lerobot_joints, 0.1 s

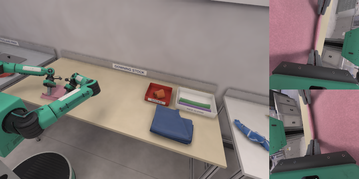R joints 93 23 -110 80 -35 89 -38, 510 -56 28, -73 26 -63, 66 4 -75, 3. L joints 91 31 -107 86 -38 87 -34, 503 93 28, -70 -34 -63, -66 -3 75, 3. Torso joints 529. Base. Camera -225 -852 901, 76 18 -62, 28 -96 7
{"right_j1.pos": 92.6, "right_j2.pos": 23.1, "right_j3.pos": -110.4, "right_j4.pos": 80.4, "right_j5.pos": -35.3, "right_j6.pos": 88.9, "right_j7.pos": -38.5, "right_grip.pos": 3, "left_j1.pos": 90.7, "left_j2.pos": 31.0, "left_j3.pos": -107.0, "left_j4.pos": 86.0, "left_j5.pos": -38.2, "left_j6.pos": 86.9, "left_j7.pos": -34.1, "left_grip.pos": 3, "t1.pos": 528.6, "forward.pos": 0.0, "left.pos": 0.0, "turn_left.pos": 0.0}

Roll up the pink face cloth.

{"right_j1.pos": 91.5, "right_j2.pos": 22.0, "right_j3.pos": -110.4, "right_j4.pos": 77.7, "right_j5.pos": -34.0, "right_j6.pos": 91.3, "right_j7.pos": -38.6, "right_grip.pos": 1, "left_j1.pos": 89.7, "left_j2.pos": 30.1, "left_j3.pos": -106.9, "left_j4.pos": 83.6, "left_j5.pos": -36.9, "left_j6.pos": 88.9, "left_j7.pos": -34.6, "left_grip.pos": 2, "t1.pos": 528.7, "forward.pos": 0.0, "left.pos": 0.0, "turn_left.pos": 0.0}
